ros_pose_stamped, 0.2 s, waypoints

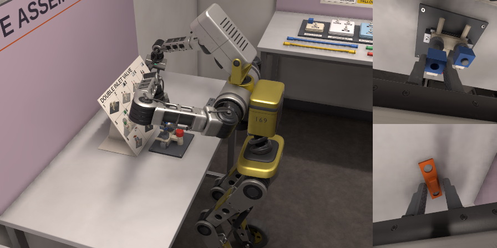R 638 -451 23, 30 -14 -94, 93 25 26, 31. L 341 93 129, -21 0 -98, 0 -100 0, 31. Base. Camera -277 1456 1190, 29 -76 -58, -94 -34 -2
right_pose: {position: {x: 0.6376, y: -0.4511, z: 0.0228}, orientation: {x: 0.612, y: 0.773, z: 0.040, w: 0.165}}
right_gripper: {position: 0.0309}
left_pose: {position: {x: 0.3412, y: 0.0929, z: 0.1287}, orientation: {x: 0.994, y: 0.002, z: -0.107, w: 0.000}}
left_gripper: {position: 0.0309}
base: {forward: 0.0000, left: 0.0000, turn_left: 0.000}

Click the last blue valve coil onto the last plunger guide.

right_pose: {position: {x: 0.6375, y: -0.4512, z: 0.0228}, orientation: {x: 0.611, y: 0.773, z: 0.040, w: 0.164}}
left_pose: {position: {x: 0.3412, y: 0.0929, z: 0.1267}, orientation: {x: 0.994, y: 0.002, z: -0.107, w: 0.000}}
left_gripper: {position: 0.0000}
